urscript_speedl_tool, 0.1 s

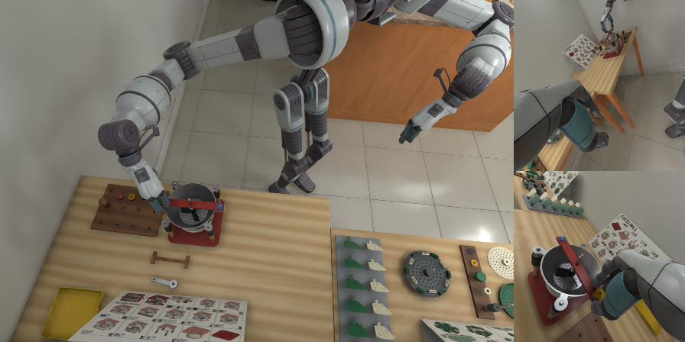R -294 926 421, 0 100 -1, 48 0 -88, 27, tips 21 34 153, 34 81 154, 9 81 154. L 587 887 668, -3 100 1, 78 2 62, 23, tips 21 -28 153, 22 -88 154, 9 -54 93. Base. Camera 1113, 3 87 50, 100 -3 0

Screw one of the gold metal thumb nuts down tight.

speedl(in_tool([0.000, 0.000, 0.000, 0.00, 0.00, 0.00]), a=5) # right
rq_move(197) # right
set_thumb([0.000, 0.000, 0.000]) # right
set_index([0.000, 0.000, 0.000]) # right
set_middle([0.000, 0.000, 0.000]) # right
speedl(in_tool([0.000, 0.000, 0.000, 0.00, 0.00, 0.00]), a=5) # left
rq_move(205) # left
set_thumb([0.000, 0.000, 0.000]) # left
set_index([0.000, 0.000, 0.000]) # left
set_middle([0.000, 0.000, 0.000]) # left
set_base([0.000, 0.000, 0.00])
